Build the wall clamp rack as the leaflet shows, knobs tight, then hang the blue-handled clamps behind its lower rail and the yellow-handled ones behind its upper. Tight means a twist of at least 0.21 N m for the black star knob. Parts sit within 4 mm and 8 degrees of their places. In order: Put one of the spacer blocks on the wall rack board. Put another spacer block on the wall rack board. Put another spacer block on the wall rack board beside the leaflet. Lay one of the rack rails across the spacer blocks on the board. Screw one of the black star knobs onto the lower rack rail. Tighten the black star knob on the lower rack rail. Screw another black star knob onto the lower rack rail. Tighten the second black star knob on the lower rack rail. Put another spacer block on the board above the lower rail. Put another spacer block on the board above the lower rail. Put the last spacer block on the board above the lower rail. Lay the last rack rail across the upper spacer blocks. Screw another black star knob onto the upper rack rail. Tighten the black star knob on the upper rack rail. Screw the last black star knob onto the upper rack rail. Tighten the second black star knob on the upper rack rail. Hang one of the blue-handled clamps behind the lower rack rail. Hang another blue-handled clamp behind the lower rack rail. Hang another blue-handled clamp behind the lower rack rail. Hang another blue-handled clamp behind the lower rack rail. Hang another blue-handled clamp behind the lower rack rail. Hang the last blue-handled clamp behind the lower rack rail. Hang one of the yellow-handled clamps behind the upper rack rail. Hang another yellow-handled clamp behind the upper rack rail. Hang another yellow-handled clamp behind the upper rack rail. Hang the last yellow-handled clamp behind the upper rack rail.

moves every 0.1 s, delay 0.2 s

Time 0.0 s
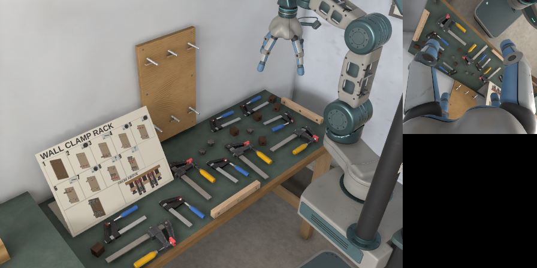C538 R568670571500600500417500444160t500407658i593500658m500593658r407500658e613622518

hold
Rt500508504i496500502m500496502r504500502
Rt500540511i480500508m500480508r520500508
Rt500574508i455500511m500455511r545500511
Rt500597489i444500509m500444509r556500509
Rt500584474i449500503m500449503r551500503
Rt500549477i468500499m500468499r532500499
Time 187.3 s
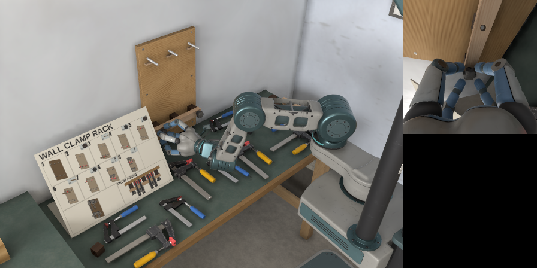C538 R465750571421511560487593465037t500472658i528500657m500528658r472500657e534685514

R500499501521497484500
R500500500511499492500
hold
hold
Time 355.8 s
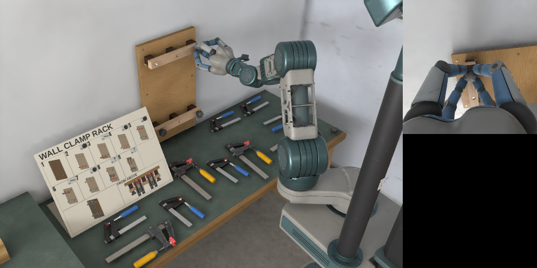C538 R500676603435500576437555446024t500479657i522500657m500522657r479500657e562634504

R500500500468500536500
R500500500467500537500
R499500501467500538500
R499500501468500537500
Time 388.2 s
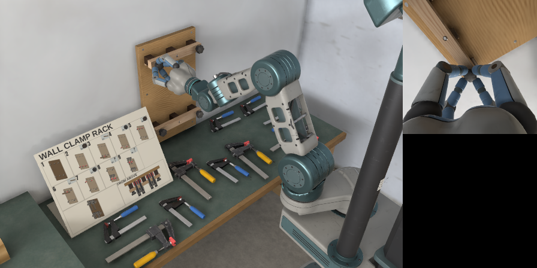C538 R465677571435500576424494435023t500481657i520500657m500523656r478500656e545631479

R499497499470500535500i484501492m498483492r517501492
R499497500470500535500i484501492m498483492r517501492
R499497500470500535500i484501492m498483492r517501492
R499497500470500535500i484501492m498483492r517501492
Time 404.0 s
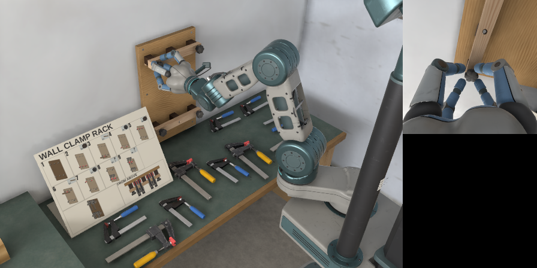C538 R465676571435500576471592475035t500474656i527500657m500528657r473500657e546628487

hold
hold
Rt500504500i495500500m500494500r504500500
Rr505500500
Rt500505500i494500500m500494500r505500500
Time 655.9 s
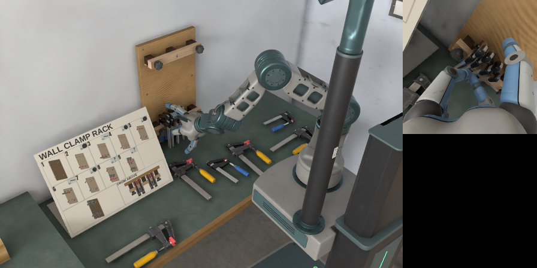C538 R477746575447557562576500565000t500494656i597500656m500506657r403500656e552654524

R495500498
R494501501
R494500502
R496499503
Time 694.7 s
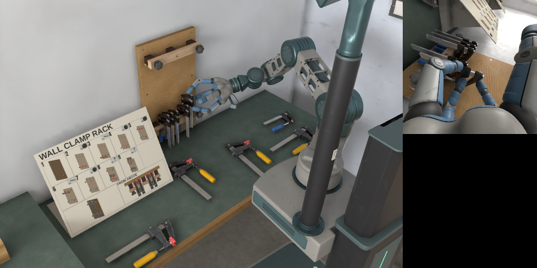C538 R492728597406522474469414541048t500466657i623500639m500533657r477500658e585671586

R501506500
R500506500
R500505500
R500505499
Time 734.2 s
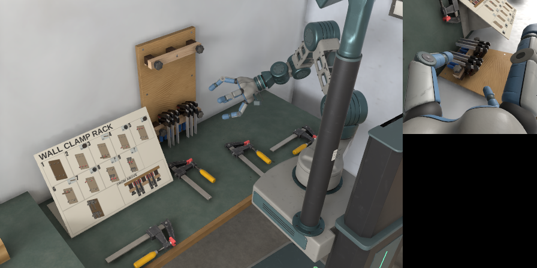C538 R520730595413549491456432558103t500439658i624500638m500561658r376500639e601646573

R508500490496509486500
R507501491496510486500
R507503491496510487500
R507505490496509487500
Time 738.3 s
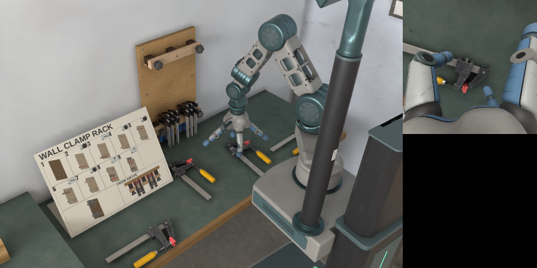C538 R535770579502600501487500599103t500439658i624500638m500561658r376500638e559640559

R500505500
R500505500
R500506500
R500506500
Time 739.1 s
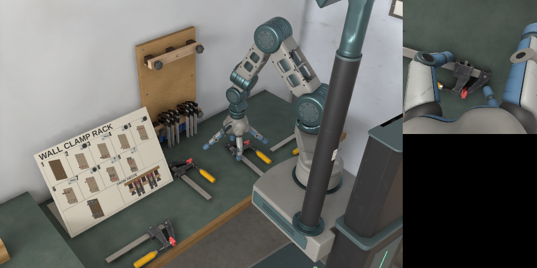C538 R535774579502600501487500599103t500439658i624500638m500561658r376500638e556643561

R500502500
hold
R500501500
R500501500
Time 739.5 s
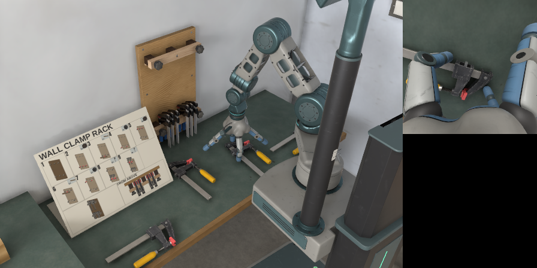C538 R535775580502600501487500599103t500439658i624500638m500561658r376500638e556644561

R500501500
R500501500
R500501500
R500501500
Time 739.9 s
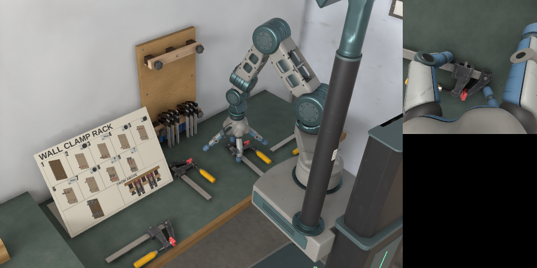C538 R535776580502600501487500599103t500439658i624500638m500561658r376500638e556644561

R500501500
R500501500
R500502500
hold
R500500500
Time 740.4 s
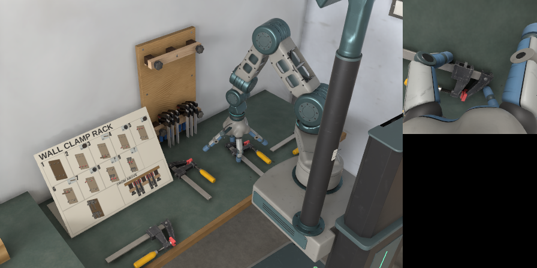C538 R535776580502600500487500599103t500439658i624500638m500561658r376500638e555644562

Rt500499500
Rt500499499
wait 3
Rt500506501m500495500
hold
Rm500495500
Rt500505500m500495500
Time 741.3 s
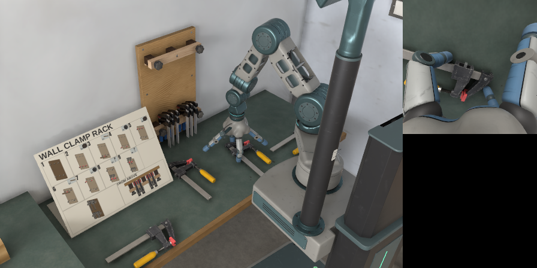C538 R535776580502600501487500599100t500441657i624500638m500560658r376500638e555644562

R500500500500501500500t500505500m500495500
Rt500505500m500495500
Rt500505500m500499500
Rt500505500
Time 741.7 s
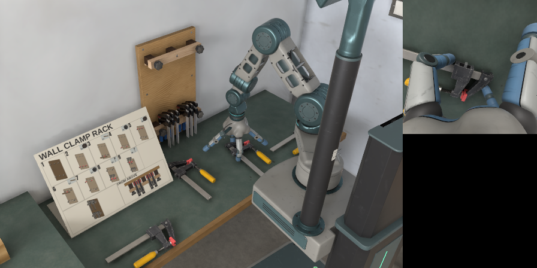C538 R535776579502600500488500599089t500446658i624500638m500555658r376500638e555644562

Rt500502499m500496499
Rt500511498i498500502m500481497r502500502
Rt500519495i494500505m500468492r505500505
Rt500524494i493500506m500463489r507500506
Ri493500506r507500506
Rt500524494i493500505m500463489r507500506
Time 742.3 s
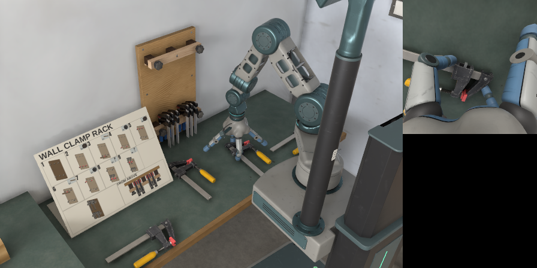C538 R535776579502600501488500599084t500450657i619500643m500552657r381500643e555644562

Ri493500505r507500505
Ri493500505r506500504
Ri493500505r505500503
Ri493500505r506500504
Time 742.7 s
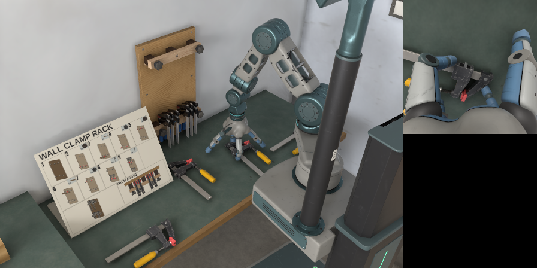C538 R535776579502600501488500599083t500450657i612500648m500552657r389500648e555644562

Rr507500504
R501499500i498500501r506500504
R501497500i502500499r504500502
R500495500m500462488r503500502
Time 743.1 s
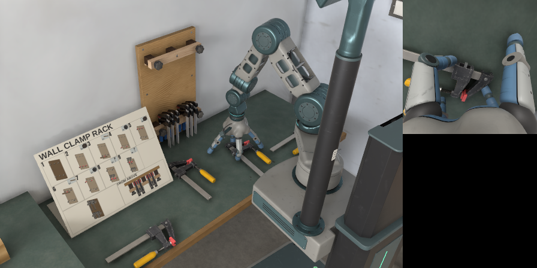C538 R535776579502600501488500599083t500450657i605500653m500552657r395500653e555644562

R500493500i500500499r501500500
R500491500i501500499r502500501
R501489500
R502487500i496500502r502500501
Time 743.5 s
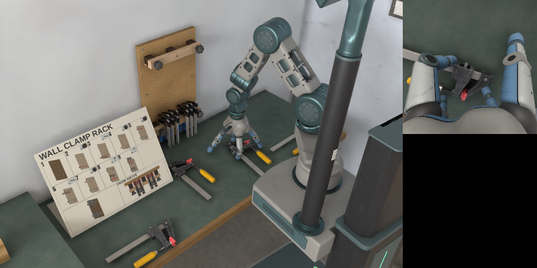C538 R535774580502600500488500599083t500450657i606500652m500552657r398500654e557643561

R502487500
R502488500
R502489500i495500502r501500500
R502490501
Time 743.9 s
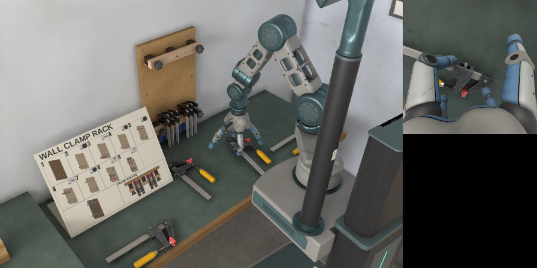C538 R536768579501600501488500599083t500450657i603500653m500552657r400500655e560639558

R503491501i495500502r502500501
R503492501
R502494500
hold
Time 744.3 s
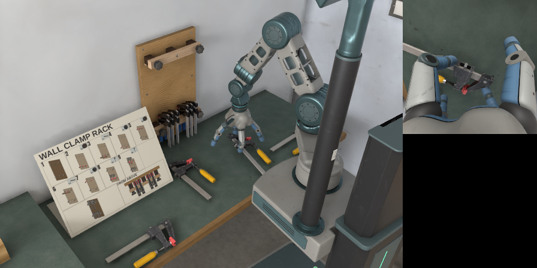C538 R537765580501600501488500599083t500450657i598500655m500552657r402500656e563637557

R500498500
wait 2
R501497500
R502495500
R503493501
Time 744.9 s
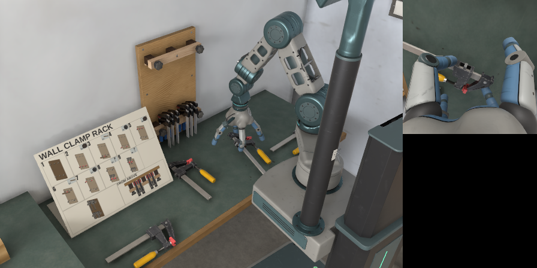C538 R537765580501600501488500599083t500450657i598500655m500552657r402500656e564637557

R504491501
R505489500
R506488500
R506489500
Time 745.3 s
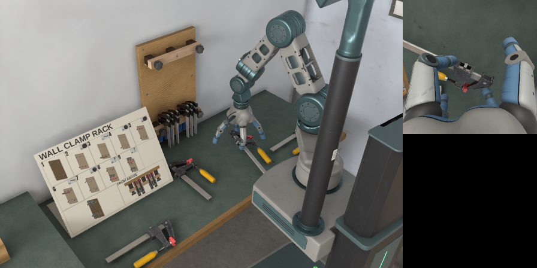C538 R539761580501600501488500599083t500450657i598500655m500552657r402500656e567635555

R507489501
R507489501
R508489501
R508489501
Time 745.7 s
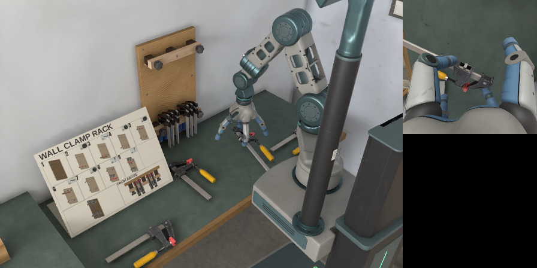C538 R541758580501600501488499599083t500450657i598500655m500552657r402500656e571632553

R508490501
R507492501
R506494501
R504495500
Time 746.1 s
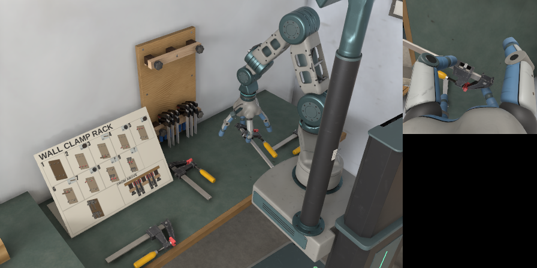C538 R545754581501600501488500599083t500450657i598500655m500552657r402500656e575630551

R503496500
R502498500
hold
hold
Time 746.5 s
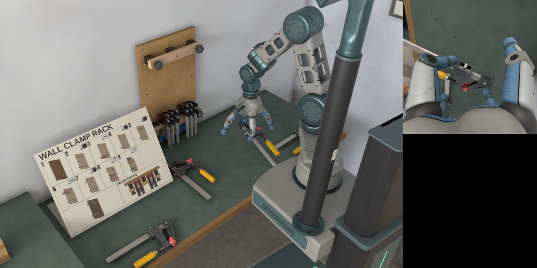C538 R546752581501600501488500599083t500450657i598500655m500552657r402500656e577630550

hold
Rt500521495i513500493r497500498
Rr510500504
Ri513500493r513500505
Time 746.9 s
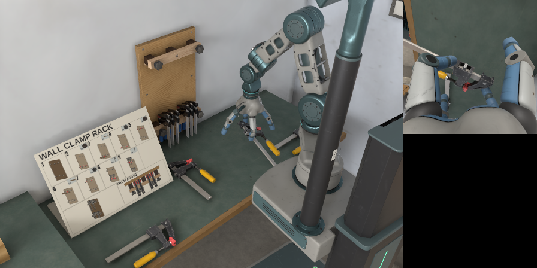C538 R546752581501600501488500599083t500450657i599500655m500552657r402500656e577630550

Ri511500492m500463488r513500505
Ri509500493r514500504
Ri507500494r514500504
Ri508500493r514500503
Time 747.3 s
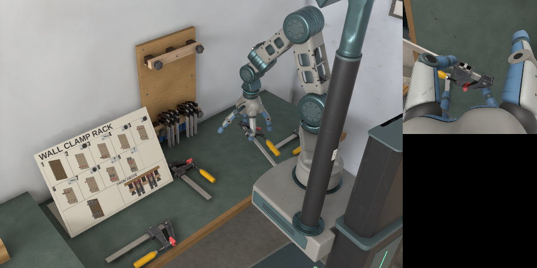C538 R546752581501600501488500599083t500450657i615500645m500552657r415500661e577630550

Rr514500503
Rr514500502
hold
hold
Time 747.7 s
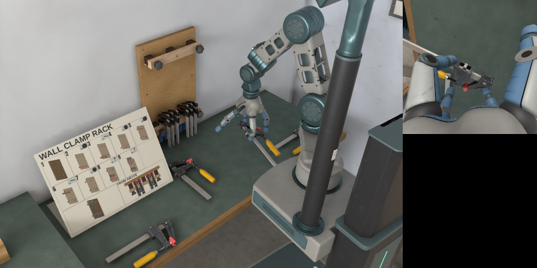C538 R546752581501600501488500599083t500450657i622500639m500552657r432500664e577630550

Rr497500498
Rr514500500
hold
Rr514500500
Rr514500499
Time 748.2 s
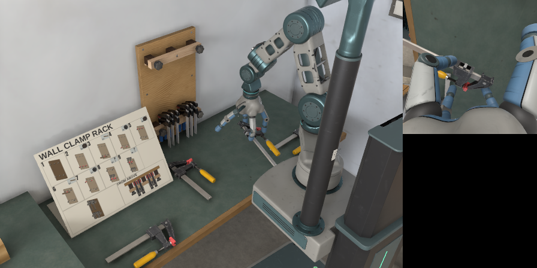C538 R546752581501600501488500599083t500450657i623500638m500552657r445500665e577630550

Rr514500499
Rr514500498
hold
hold
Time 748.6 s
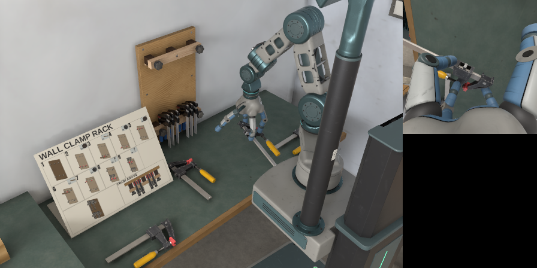C538 R546752581501600501488500599083t500450657i623500638m500552657r458500664e577630550

Rr508500498
Rr507500498
Rr508500497
Rr507500497
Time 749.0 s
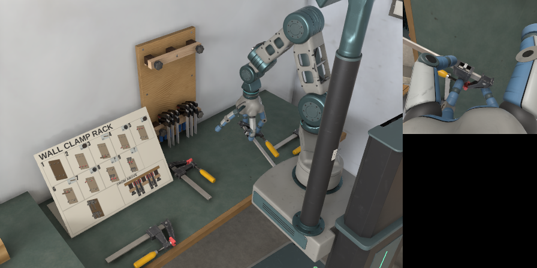C538 R546752581501600501488500599083t500450657i623500638m500552657r468500662e577630550

Rr508500497
Rr508500497
hold
hold
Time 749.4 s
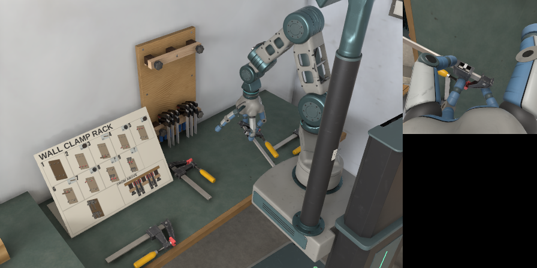C538 R546752581501600501488500599083t500450657i623500638m500552657r473500660e577630550

hold
Rr506500500
hold
hold
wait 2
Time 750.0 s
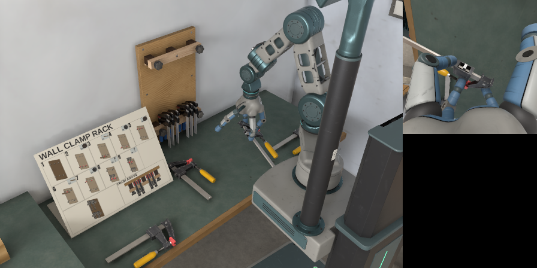C538 R546752581501600501488500599083t500450657i623500638m500552657r474500661e577630550

Rr506500498
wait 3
R495492503500499500500
R490485506501498502500
R483477510502497503500
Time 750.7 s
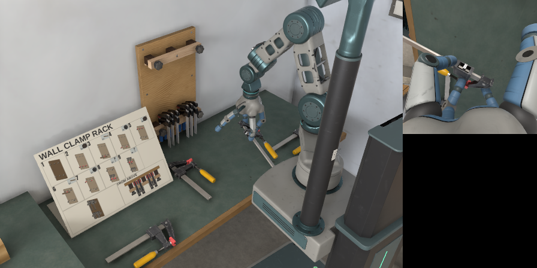C538 R545751582501600501487499599083t500450657i623500638m500552657r474500661e577629550

R480472512502496504500
R480469509502495505500
R484468503503495506500
R487468497504494508500
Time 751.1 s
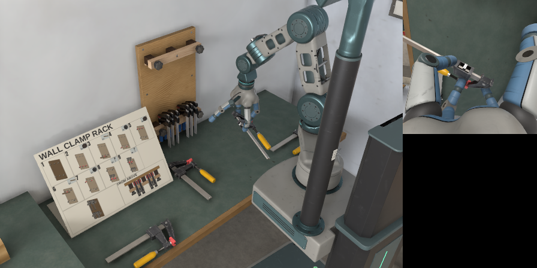C538 R538741586495600504482496598083t500450657i623500638m500552657r474500661e580627546

R488469494505493509500
R490471492504492510500
R489473491504492510500
R489473490505492509500
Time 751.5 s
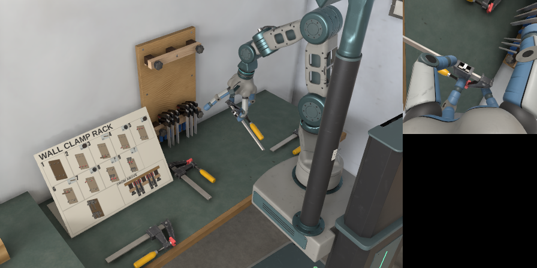C538 R531726584479597509472485595083t500450657i623500638m500552657r474500661e590625538

R488473490505492509500
R488473490504492510500
R488474490504492510500
R487474490504492509500
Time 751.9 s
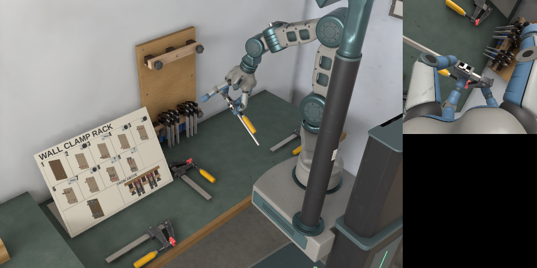C538 R527717580466593513465475590083t500450657i623500638m500552657r474500661e599624530

R487474490505492509500
R487474491505492510500
R487474490504492510500e515501493
R487473490504492510500e514501495
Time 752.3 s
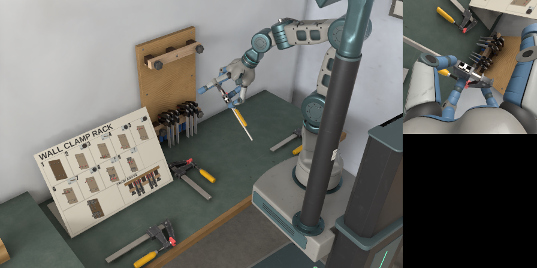C538 R521706576451586515459463583083t500450657i623500638m500552657r474500661e605624525

R488473491505492510500
R489472491505492510500
R489471491505492510500
R489471492505492510500
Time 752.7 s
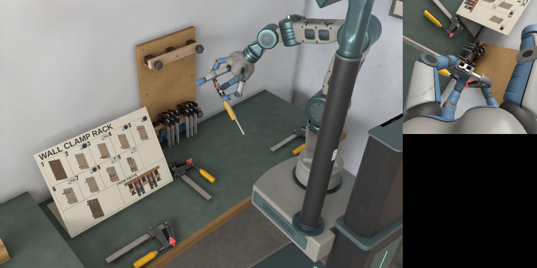C538 R515694572438577514456451575083t500450657i623500638m500552657r474500661e611625522

R489471492504492510500
R489471493504492509500
R489470493505492510500
R489470493505492510500
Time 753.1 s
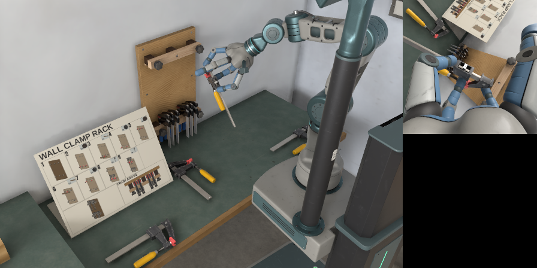C538 R509680568425565510455438565083t500450657i623500638m500552657r474500661e613625520

R489469493505492510500
R489469494505492510500
R489469494505492510500
R488468494505492510500
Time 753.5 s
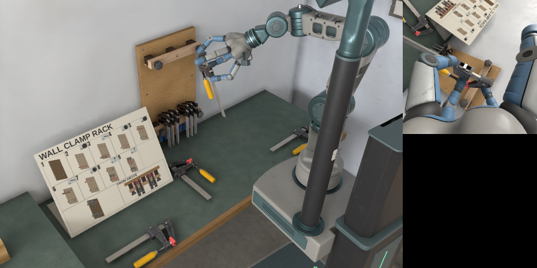C538 R504669565416554506457429556083t500450657i623500638m500552657r474500661e613625520

R488468493505492510500
R487468493505492510500
R487468494504492510500
R485466494504493509500
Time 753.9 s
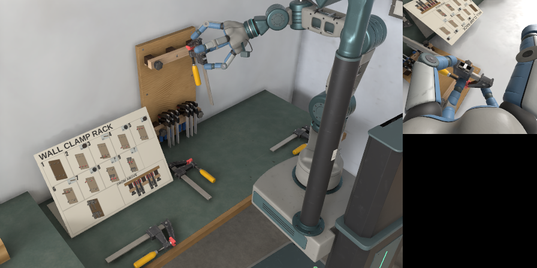C538 R499655562409542499462419545083t500450657i623500638m500552657r474500661e611625522

R484466494504494508500
R482465495503495508500
R481467499503496507500
R477476508503496505500
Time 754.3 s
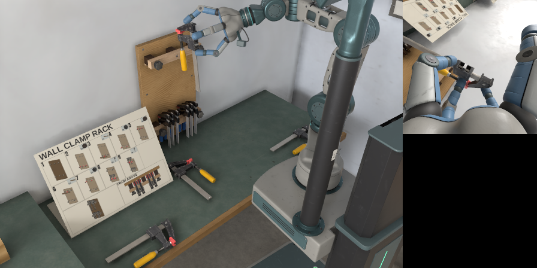C538 R490638560405530491469413537083t500450657i623500638m500552657r474500661e607624526

R473488517502497504500
R472497525
R475499529
R481499525
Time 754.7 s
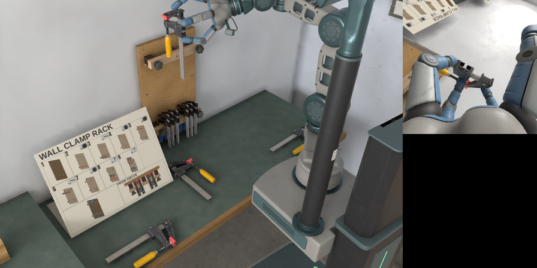C538 R479634568404527488471411534083t500450657i623500638m500552657r474500661e596624535

R487500518
R494500509
hold
hold
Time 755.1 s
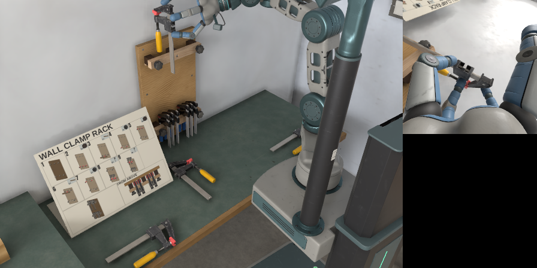C538 R474634575404527489471411534083t500450657i623500638m500552657r474500661e589626543

hold
R500499500500500501500
hold
hold
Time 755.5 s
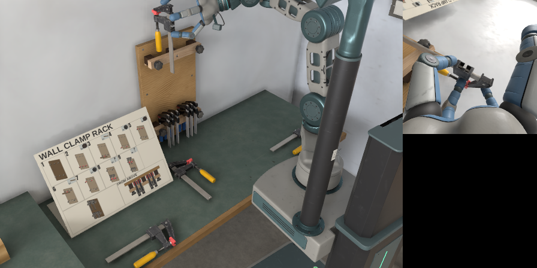C538 R474634575404526489471410534083t500450657i623500638m500552657r474500661e589626543

R501499500501500501500
R500499501
R498500502
R497501502501500501500
